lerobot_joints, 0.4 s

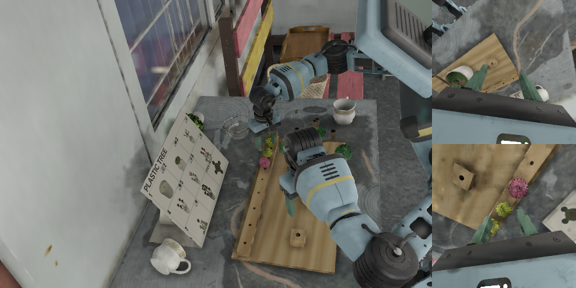R joints 113 22 -99 67 -89 80 -90, 616 -154 107, 0 0 -100, 71 71 0, 54. L joints 124 63 -78 119 102 -105 13, 420 300 301, 1 0 -100, 71 71 1, 68. Torso joints 410. Base. Camera 315 1057 1164, 30 -71 -63, -95 -27 -14
{"right_j1.pos": 112.9, "right_j2.pos": 21.7, "right_j3.pos": -98.6, "right_j4.pos": 66.9, "right_j5.pos": -89.1, "right_j6.pos": 80.0, "right_j7.pos": -89.8, "right_grip.pos": 49, "left_j1.pos": 124.3, "left_j2.pos": 62.9, "left_j3.pos": -77.8, "left_j4.pos": 119.0, "left_j5.pos": 102.4, "left_j6.pos": -104.9, "left_j7.pos": 13.1, "left_grip.pos": 62, "t1.pos": 410.2, "forward.pos": 0.0, "left.pos": 0.0, "turn_left.pos": 0.0}

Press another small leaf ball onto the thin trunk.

{"right_j1.pos": 110.0, "right_j2.pos": 21.1, "right_j3.pos": -99.4, "right_j4.pos": 65.6, "right_j5.pos": -90.7, "right_j6.pos": 77.2, "right_j7.pos": -90.1, "right_grip.pos": 49, "left_j1.pos": 124.3, "left_j2.pos": 62.9, "left_j3.pos": -77.8, "left_j4.pos": 119.0, "left_j5.pos": 102.4, "left_j6.pos": -104.9, "left_j7.pos": 13.1, "left_grip.pos": 62, "t1.pos": 410.2, "forward.pos": 0.0, "left.pos": 0.0, "turn_left.pos": 0.0}
